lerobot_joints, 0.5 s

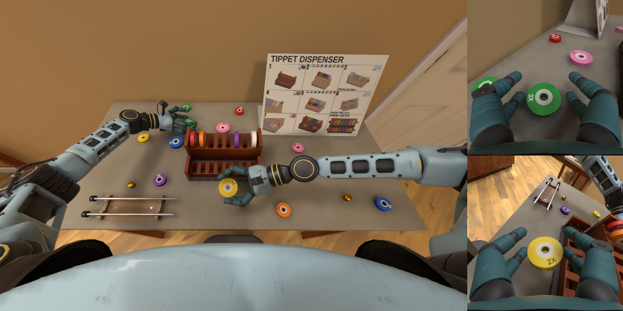R joints 81 57 -116 132 121 -13 2, 288 19 85, -7 89 -45, 89 26 37, 54, tips 19 -35 131, 19 35 131, -19 36 131, -19 -36 131. L joints 47 46 -60 65 136 -45 3, 623 197 34, 45 -79 -41, -87 -50 0, 70, tips 19 43 131, 19 -43 131, -19 -43 131, -19 43 131. Torso joints 705. Base. Head 0 58. Camera 122 1 540, 53 0 -85, 0 -100 0
{"right_j1.pos": 80.9, "right_j2.pos": 56.8, "right_j3.pos": -115.9, "right_j4.pos": 132.4, "right_j5.pos": 121.2, "right_j6.pos": -13.3, "right_j7.pos": 1.6, "right_grip.pos": 48, "right_thumb_x.pos": 18.6, "right_thumb_y.pos": -34.9, "right_thumb_z.pos": 130.9, "right_index_x.pos": 18.6, "right_index_y.pos": 35.1, "right_index_z.pos": 131.4, "right_middle_x.pos": -18.6, "right_middle_y.pos": 35.9, "right_middle_z.pos": 131.2, "right_ring_x.pos": -18.6, "right_ring_y.pos": -35.7, "right_ring_z.pos": 131.0, "left_j1.pos": 47.1, "left_j2.pos": 46.2, "left_j3.pos": -59.8, "left_j4.pos": 64.7, "left_j5.pos": 136.1, "left_j6.pos": -44.5, "left_j7.pos": 3.3, "left_grip.pos": 62, "left_thumb_x.pos": 18.6, "left_thumb_y.pos": 43.1, "left_thumb_z.pos": 130.8, "left_index_x.pos": 18.6, "left_index_y.pos": -42.8, "left_index_z.pos": 130.7, "left_middle_x.pos": -18.6, "left_middle_y.pos": -42.7, "left_middle_z.pos": 131.0, "left_ring_x.pos": -18.6, "left_ring_y.pos": 43.0, "left_ring_z.pos": 131.3, "t1.pos": 705.1, "forward.pos": 0.0, "left.pos": 0.0, "turn_left.pos": 0.0, "pan.pos": 0.1, "tilt.pos": 58.1}

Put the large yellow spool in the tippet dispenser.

{"right_j1.pos": 95.1, "right_j2.pos": 50.3, "right_j3.pos": -120.2, "right_j4.pos": 131.4, "right_j5.pos": 109.9, "right_j6.pos": -16.0, "right_j7.pos": 3.0, "right_grip.pos": 48, "right_thumb_x.pos": 18.5, "right_thumb_y.pos": -34.8, "right_thumb_z.pos": 131.5, "right_index_x.pos": 18.6, "right_index_y.pos": 35.5, "right_index_z.pos": 131.4, "right_middle_x.pos": -18.6, "right_middle_y.pos": 29.6, "right_middle_z.pos": 130.7, "right_ring_x.pos": -18.6, "right_ring_y.pos": -28.9, "right_ring_z.pos": 130.0, "left_j1.pos": 47.0, "left_j2.pos": 46.0, "left_j3.pos": -59.7, "left_j4.pos": 64.4, "left_j5.pos": 136.2, "left_j6.pos": -44.6, "left_j7.pos": 3.0, "left_grip.pos": 63, "left_thumb_x.pos": 18.6, "left_thumb_y.pos": 43.2, "left_thumb_z.pos": 130.8, "left_index_x.pos": 18.6, "left_index_y.pos": -43.1, "left_index_z.pos": 130.7, "left_middle_x.pos": -18.6, "left_middle_y.pos": -42.9, "left_middle_z.pos": 131.0, "left_ring_x.pos": -18.6, "left_ring_y.pos": 43.8, "left_ring_z.pos": 131.3, "t1.pos": 706.8, "forward.pos": -0.1, "left.pos": -0.1, "turn_left.pos": 0.0, "pan.pos": 0.1, "tilt.pos": 58.1}
